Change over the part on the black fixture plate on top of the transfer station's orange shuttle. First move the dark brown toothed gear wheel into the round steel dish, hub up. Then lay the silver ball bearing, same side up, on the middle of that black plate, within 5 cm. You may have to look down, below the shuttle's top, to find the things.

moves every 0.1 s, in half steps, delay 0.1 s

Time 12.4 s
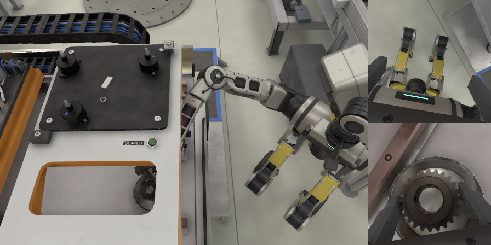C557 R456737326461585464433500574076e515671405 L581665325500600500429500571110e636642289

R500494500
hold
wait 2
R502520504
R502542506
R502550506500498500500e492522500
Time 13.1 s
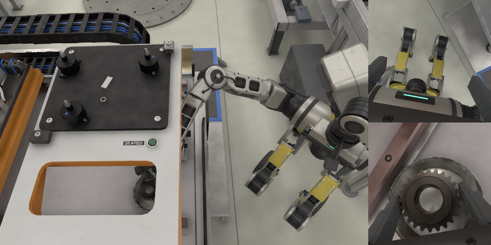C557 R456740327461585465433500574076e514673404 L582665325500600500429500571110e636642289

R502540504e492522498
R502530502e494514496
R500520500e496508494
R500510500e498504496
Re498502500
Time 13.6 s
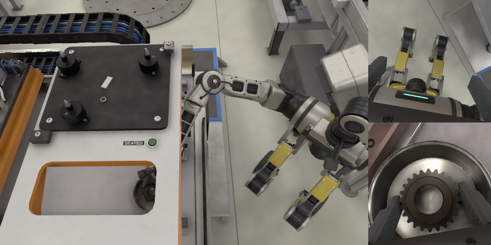C557 R456749327461585464432500573076e513676404 L582665325500600500429500571110e636642289

hold
hold
R500498500
L500500500
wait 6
R500496500500500500514
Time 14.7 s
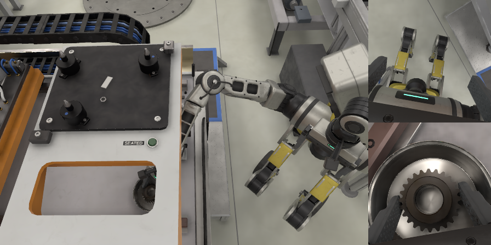C557 R456749327461585464432500573076e513676404 L582665325500600500429500571110e636642289

R500500500
hold
hold
hold
R502486500
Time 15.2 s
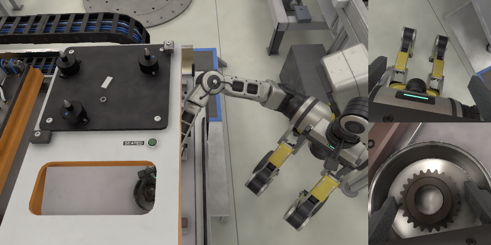C557 R456749327461585464432500573090e513676404 L582665325500600500429500571110e636642289

R502466500
R494446516
R483434538
R474438559502500498500
R466452579
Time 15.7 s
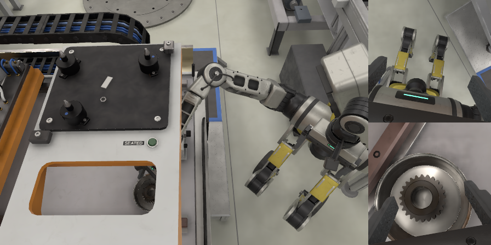C557 R454737332461585464432500573090e515673409 L582665325500600500429500571110e636642289

R464468591502500498500
R466480595502502498500
R468486595504502498500e507522556
R469490597504500496500
R471492601504500496500
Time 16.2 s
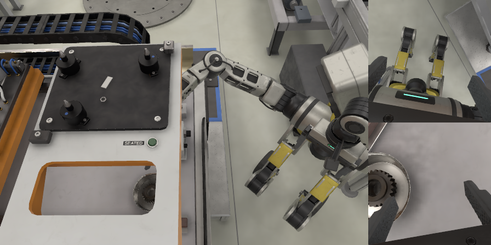C557 R443729360463587466432500573090e517677428 L582665325500600500429500571110e636642289

R473494603504502496500
R475498601504502496500
R477502601504502496500
R479506600504502496500
R479508600504502496500
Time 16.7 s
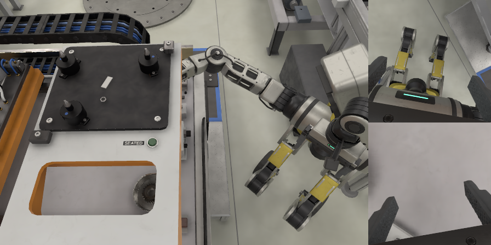C557 R437729389466589470433500574090e520682438 L582665325500600500429500571110e636642289

R481512600504500496500
R487518600504500496500
R491522600504502496500
R493524602504502496500
R497526600
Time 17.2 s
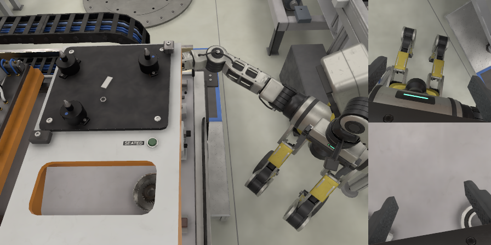C557 R434733414469591473433500575090e521686443 L582665325500600500429500571110e636642289

R502526596504500498500
R502524582
R502520562502502498500
R503514538
R502504514
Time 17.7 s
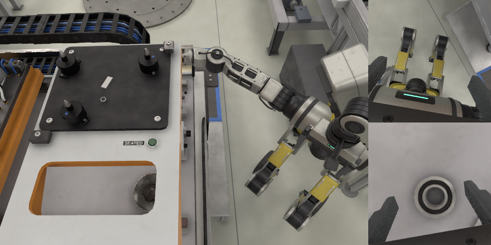C557 R434739435471592475434500575090e522691446 L582665325500600500429500571110e636642289

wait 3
R500500500
hold
R500502500
hold
R498502500
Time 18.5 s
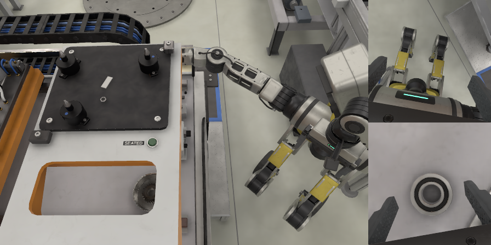C557 R434740436471592475434499575090e522691446 L582665325500600500429500571110e636642289

hold
R500500500
R502504500500500500510
R502518500
R504534498500498500500
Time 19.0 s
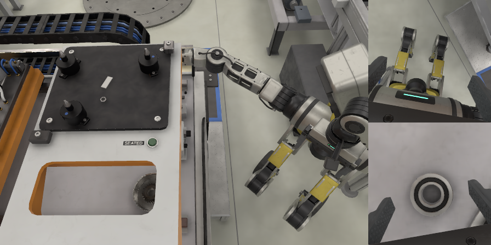C557 R434741436471592475434500575100e522692446 L582665325500600500429500571110e636642289

R504546498
R504546500
R502540500498500500500
R500530498
R500514498
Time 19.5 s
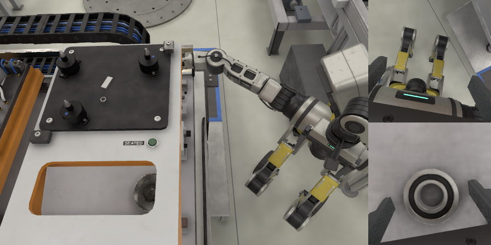C557 R435753436471592474433500575100e523695447 L582665325500600500429500571110e636642289

R500504500
R500500502
hold
R500500500500500500460
R500500500500500500460
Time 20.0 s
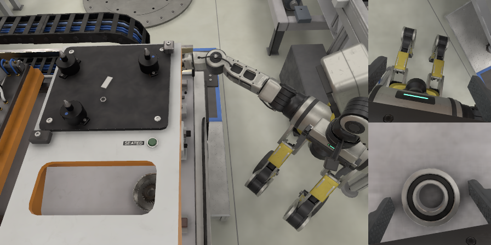C557 R435753436471592474433500575099e523695447 L582665325500600500429500571110e636642289

R500500500500500500460
R500500498500500500490
R500494498500500500490
R502474494500500500490
R506452484
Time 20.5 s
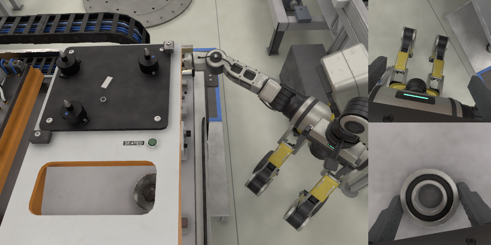C557 R435751435471592474433500575072e523695448 L581665325500600500429500571110e636642289

R521438465
R535436445500502500500
R548440433
R558448429500504500500e517546522
R562456432e516536516
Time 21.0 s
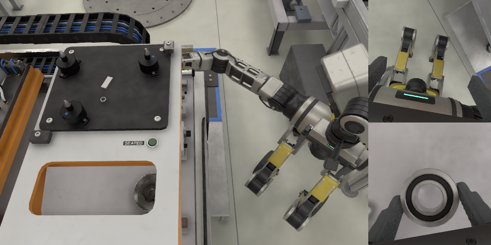C557 R445736421470592475435500576072e529703455 L582665325500600500429500571110e636641289

R566462434500504500500
R568468434500506498500
R572470434498506498500
R578474440498504500500
R579476444500504500500
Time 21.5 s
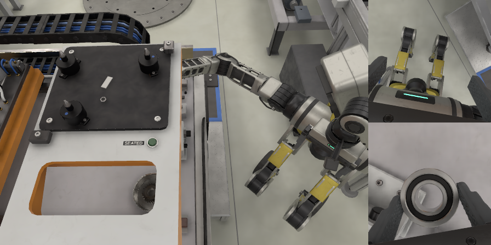C557 R462728405469592476439499579072e531709457 L582665325500600500429500571110e636642289

R581474446500506498500
R581472446
R585468448498504498500
R585462452500504498500
R583456456500504498500
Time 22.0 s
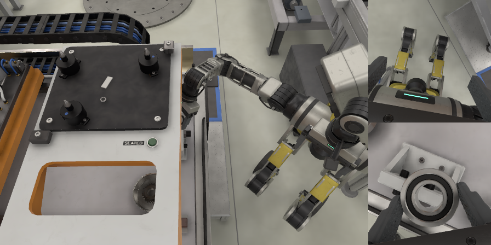C557 R484720391468592478443500582072e531710457 L582665325500600500429500571110e636642289

R581452458500504498500
R577446462500504500500
R573442466
R559448472500502498500
R543460477
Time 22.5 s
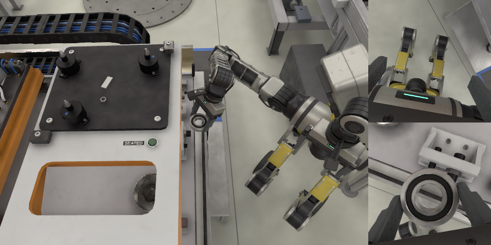C557 R505706381466592479446499584072e528696454 L582665325500600500429500571110e636642289

R524478487
hold
hold
hold
hold
R500492500e498498498 L500494500e500492498
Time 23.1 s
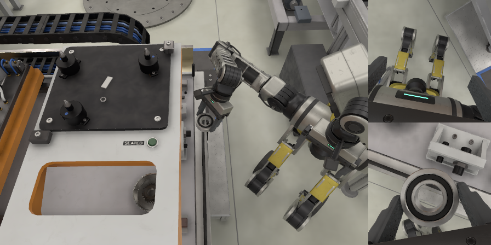C557 R509702379467592480446499584072e528688452 L582665325500600500429500571110e636642289

R500482500e498488498 L500484500e500482498
R500474500e500476500 L500476500e500474498
R502464500e500466502 L502466500e500466500
R502456500e500458500 L500458500e500460502
R500448500e500452498 L500450500e500456504
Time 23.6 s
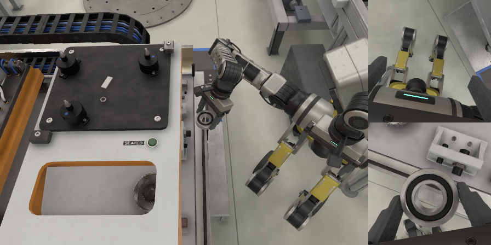C557 R509696379467592480446499584072e527681452 L582658325500600500429500571110e636634289

R500446500e500452498 L500448500e498456504
R500452500e500456500 L502454500e500458502
R500458500e502460500 L500460500e500460500
R500458500e502460500 L500460500e500460500
R502458500e500460502 L500462500e500460500
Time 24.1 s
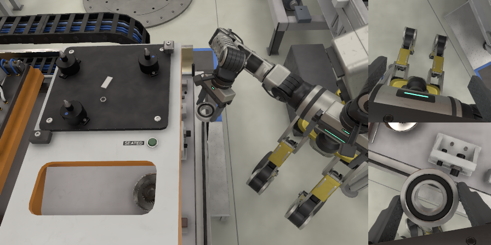C557 R509683379467592480446500584072e527669452 L582646325500600500429500571110e635622290

R502458500e500460500 L500462500e500460500
R500460500e500460500 L500462500e500460498
R500458500e500458500 L500458500e500458500
R500456500e500458500 L502456500e500458500
R500456500e500460500 L502460500e500460500
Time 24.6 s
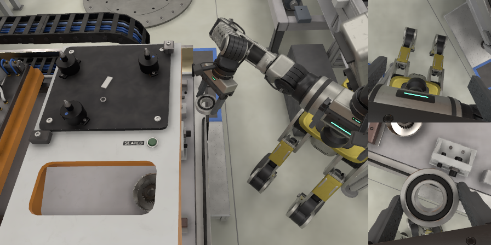C557 R509672379467592480446499584072e527658452 L582634325500600500429500571110e635611290

R500458500e500460500 L500462500e500462500
R502460500e502460502 L500462500e500462500
R502460500e502460502 L500462500e500460500
R500458500e500460500 L500462500e500460500
R500460500e500462500 L500462500e500460498
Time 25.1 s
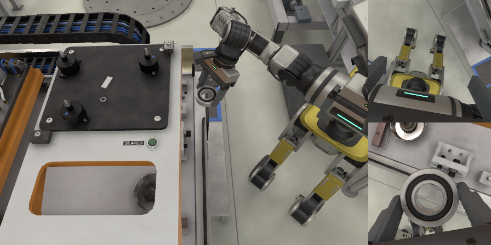C557 R509661379467592480446499584072e527647452 L582624325500600500429500571110e635600290

R500458500e500460500 L500458500e500460500
R500458500e500460500 L502458500e500460500
R502460500e500460500 L502462500e500460498
R502460500e500462502 L500464500e500460498
R500464500e500464502 L500466500e500460498
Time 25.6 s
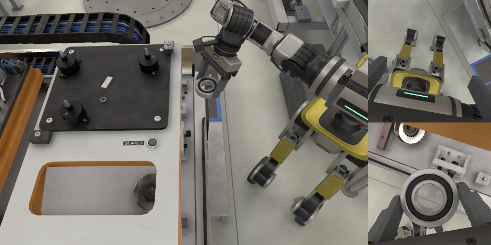C557 R509650379467592480446499584072e527636452 L582613325500600500429500571110e635589290

R500472500e500470502 L500474500e502466494
R500482500e500482502 L500484500e500478496
hold
hold
hold
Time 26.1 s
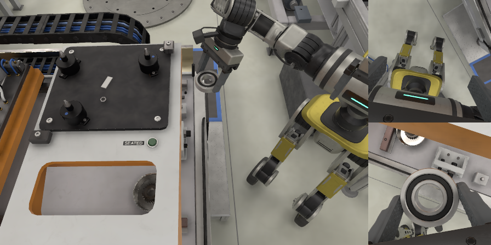C557 R509645379467592480446499584072e527632452 L582608325500600500429500571110e636584289

hold
R502496500
R504490498
R510468486
R509444472
R487428462500502500500
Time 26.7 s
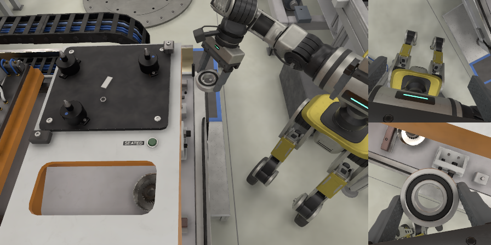C557 R510643378467592480446500584072e527628451 L581608325500600500429500571110e636584289

R461424457
R437430458498502502500
R421440464498502502500
R411450472498504502500
R407458478e491470450
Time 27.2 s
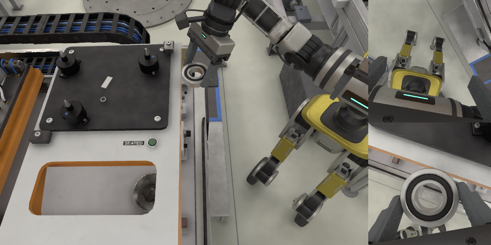C557 R495623366467592480448500585072e527607437 L582608325500600500429500571110e636584289

R402468485500502502500
R398480493500502502500
R398486499500504502500
R398494503
R398506509500502502500
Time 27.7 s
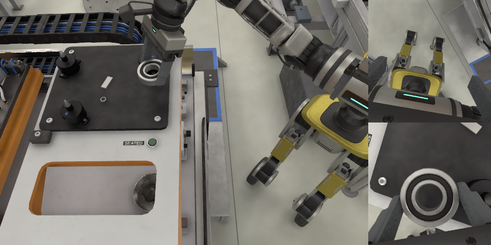C557 R468616363467592481450500587072e524602422 L582608325500600500429500571110e636584289

R400522515
R409536524500502502500
R425544528
R451544523
R476538513
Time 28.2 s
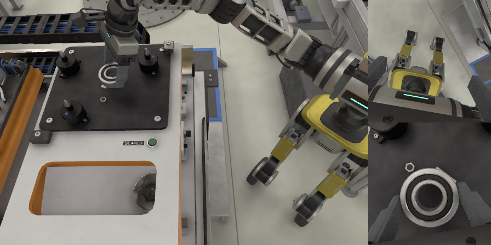C557 R445625368466592481451500587072e519606411 L581608325500600500429500571110e636584289

R494530506
R500522502e494516518
hold
hold
R500502502500502500528
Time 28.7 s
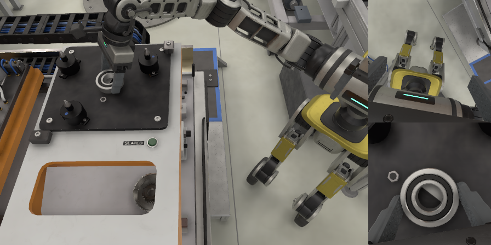C557 R443631369465592481451500587072e518609414 L582608325500600500429500571110e636584289

R500504502
R500504500500500498500
R500500500
hold
R502486502
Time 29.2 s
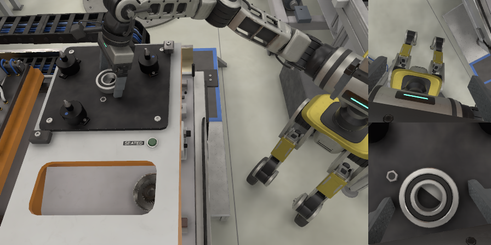C557 R443631369466592481452500588100e518609414 L582608325500600500429500571110e636584289

R506464502
R520442511
R537428521
R551426531
R559430536
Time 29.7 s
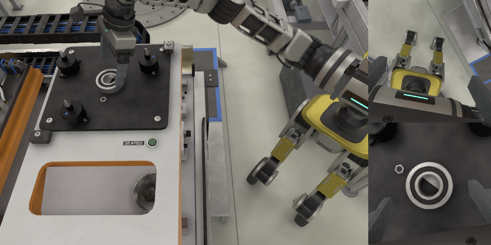C557 R449617372466592481452500587100e522602415 L582608325500600500429500571110e636584289

R557444533
R551458527
R534474517
hold
hold
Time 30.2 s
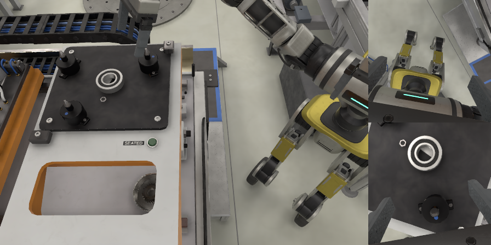C557 R461606379466592481452500588100e527599423 L582608325500600500429500571110e636584289

hold
R500500500
hold
hold
R500500500
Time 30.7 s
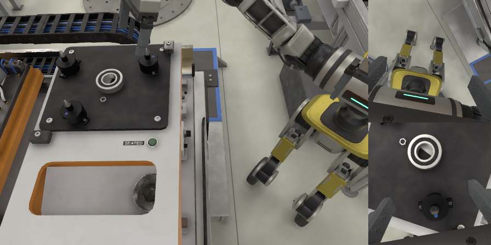C557 R461606379466592481452500588100e527598423 L582608325500600500429500571110e636584289

hold
hold
hold
hold
hold
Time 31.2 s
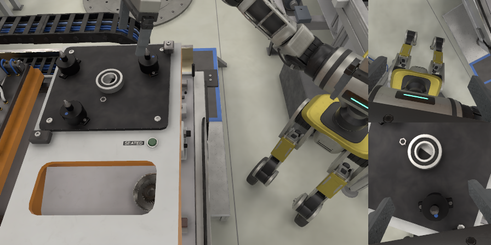C557 R461606379466592481452500588100e527598423 L582608325500600500429500571110e636584289

done
